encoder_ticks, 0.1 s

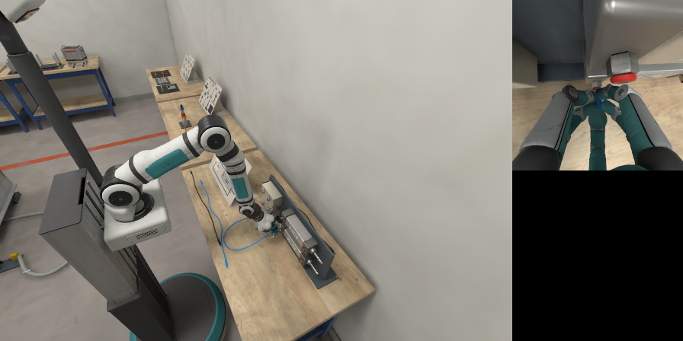R joints 8 59 111 16 -24 122, 616 -108 83, 52 -19 -83, -74 -59 -33, 16, tips 0 -14 145, 15 -8 146, 8 11 143, 12 -17 93, -9 -2 141. Torso joints 920. Base. Camera 223 -696 1090, 33 68 -65, 90 -43 1
2141,2720,3316,2230,1771,3432,16,0,-14,145,15,-8,146,8,11,143,12,-17,93,-9,-2,141,920,0,0,2048

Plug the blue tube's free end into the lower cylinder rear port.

2141,2720,3314,2230,1771,3432,14,0,-19,146,19,-6,147,7,11,140,12,-17,93,-10,-2,139,920,0,0,2048
